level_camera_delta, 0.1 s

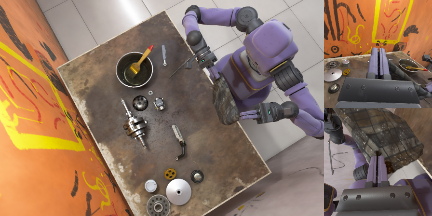R 211 955 310, 51 24 -82, -52 85 -7, 2. L 273 819 124, -97 -21 -15, -15 -1 99, 2. Camera 1185, -1 98 18, 100 1 0

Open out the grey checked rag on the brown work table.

R505492506503502512501 L509510495503487489503
